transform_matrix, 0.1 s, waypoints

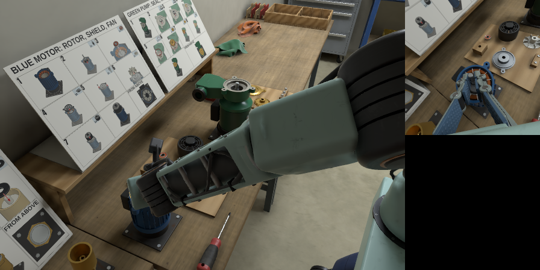R 567 154 154, 58 -42 -70, -59 -81 -1, 11. Camera 167 527 719, 43 -67 -61, -84 -54 -1
matrix: 0.560 -0.591 0.581 0.567 -0.416 -0.807 -0.420 0.154 0.717 -0.006 -0.697 0.154; gripper: 0.011

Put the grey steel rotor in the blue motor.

matrix: 0.563 -0.590 0.579 0.567 -0.416 -0.807 -0.419 0.154 0.715 -0.005 -0.699 0.150; gripper: 0.028
